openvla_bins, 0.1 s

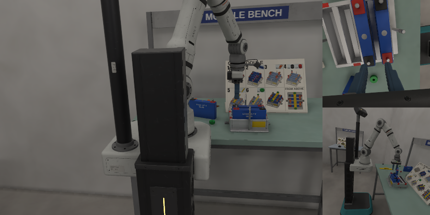R 355 -57 1321, 6 95 31, -25 32 -92, 31. Base. Camera 532, -6 -95 -31

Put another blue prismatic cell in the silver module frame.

113 126 144 128 135 130 115 128 128 128
